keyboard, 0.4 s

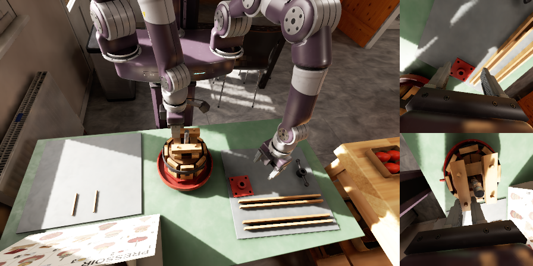R -38 534 408, 0 100 0, 10 0 -99, 23. L 297 630 332, 0 100 0, 50 0 -87, 70. Base. Camera 760, 7 80 60, 100 -9 0

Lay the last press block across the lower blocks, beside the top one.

R> d1 f6 w1 x23
